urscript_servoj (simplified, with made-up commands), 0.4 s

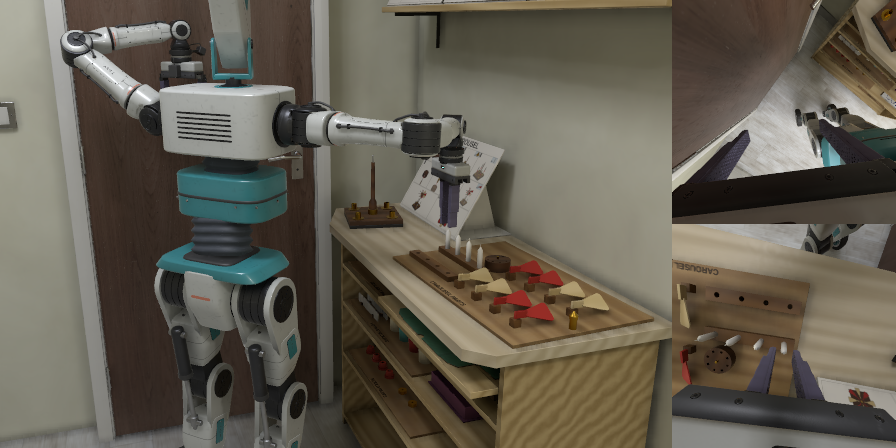R joints 88 102 -92 111 -91 86 -129, 302 -523 954, 0 0 -100, 67 74 0, 30. L joints 17 124 17 124 137 -96 37, 263 326 1198, 0 0 -100, 0 -100 0, 128. Torso joints 407. Base. Camera -1441 -1078 1492, 85 44 -29, 46 -89 -1
right: servoj([1.5394, 1.7869, -1.6089, 1.9363, -1.5885, 1.5029, -2.2563])
right: rq_move(195)
left: servoj([0.2890, 2.1712, 0.2889, 2.1690, 2.3923, -1.6777, 0.6450])
left: rq_move(0)
set_torso([0.407])
set_base([0.000, 0.000, 0.0000])

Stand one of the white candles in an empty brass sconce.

right: servoj([1.5193, 1.7820, -1.6298, 1.9338, -1.6017, 1.4644, -2.2527])
